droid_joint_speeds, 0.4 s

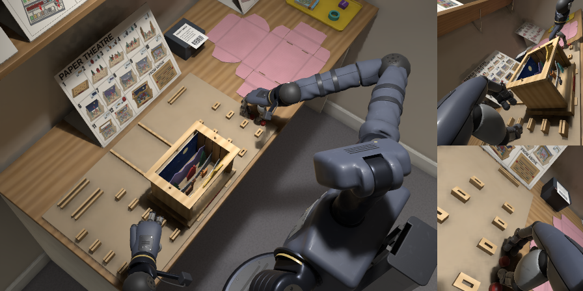R joints 97 78 -120 120 44 -46 63, 483 -342 851, 0 0 -100, 100 2 0, 31, tips 15 24 124, 24 70 125, 6 69 125, -10 40 66, -21 39 60. L joints 122 97 -124 130 119 -33 -38, 418 243 1013, 26 -36 -90, -53 72 -44, 31, tips 15 -23 124, 24 -70 125, 6 -69 125, -10 -40 66, -21 -39 60. Torso joints 661. Base. Camera 83 539 2194, 27 -45 -85, -80 -60 7

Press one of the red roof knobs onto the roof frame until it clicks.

[-0.03, -0.01, -0.01, -0.02, -0.04, 0.02, 0.03, 0.73, 0.000, 0.010, 0.000, 0.000, -0.011, 0.000, 0.000, -0.008, 0.000, 0.000, 0.000, 0.000, 0.000, 0.000, 0.000, 0.00, 0.00, 0.00, 0.00, 0.00, 0.00, 0.00, 0.67, 0.000, 0.000, 0.000, 0.000, 0.000, 0.000, 0.000, 0.000, 0.000, 0.000, 0.000, 0.000, 0.000, 0.000, 0.000, 0.000, 0.000, 0.000, 0.000]
